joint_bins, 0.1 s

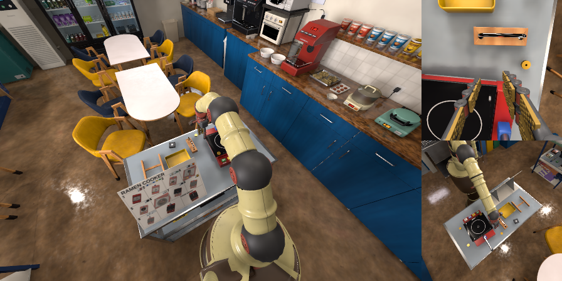R joints 1 43 30 58 0 48 76, 756 -12 121, 1 0 -100, 98 22 1, 44. Torso joints 379. Base. Head -19 53. Camera 52 167 1013, 57 -20 -80, -33 -95 0

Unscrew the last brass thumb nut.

131 116 134 141 128 121 166 85 128 128 128 128 128 128
